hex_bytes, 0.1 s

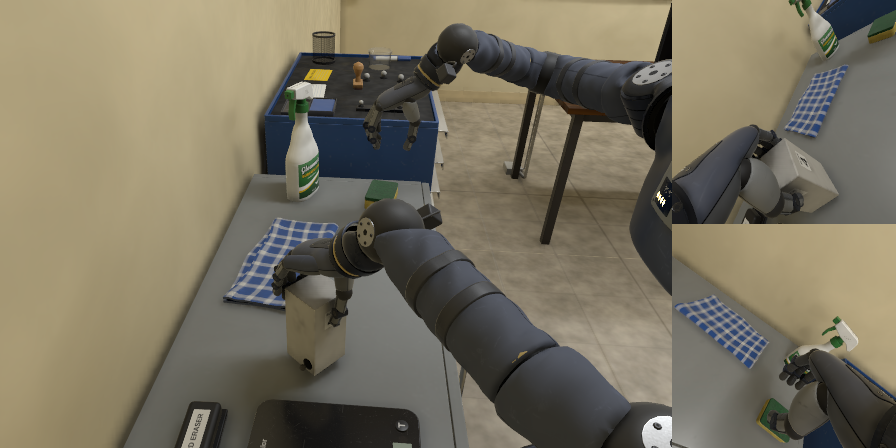R 118 416 980, 0 100 0, -99 0 15, 45, tips 15 17 124, 21 77 125, 4 77 125, -13 77 122, -28 79 110. L -21 487 573, -13 99 5, 66 12 -74, 59, tips 16 -9 125, 21 -83 125, 4 -83 125, -13 -83 121, -28 -86 109. Camera 607, 1 53 85, 100 -1 0

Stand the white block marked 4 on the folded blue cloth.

8008008008008008008738008008008008008008008008008008008008008008007FA7F67AB8008008008A3800800800800800800800800800800800800800800800
